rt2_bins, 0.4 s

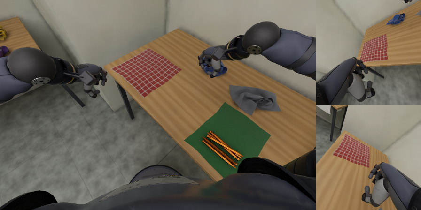R 484 -258 244, 0 0 -100, 96 28 0, 13, tips 17 27 106, 18 67 107, 6 44 74, -10 40 66, -21 39 59. L 450 159 243, 0 0 -100, -92 40 0, 13, tips 17 -27 107, 18 -66 108, 6 -43 74, -10 -40 66, -22 -39 59. Base. Head -8 58. Camera 117 -9 621, 53 -7 -85, -14 -99 0

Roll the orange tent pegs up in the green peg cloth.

0 128 127 128 128 128 128 221 128 128 128 128 128 128 128 128 128 128 128 128 128 128 128 128 127 128 128 128 128 221 128 128 128 128 128 128 128 128 128 128 128 128 128 128 128 128 128 89 128 128
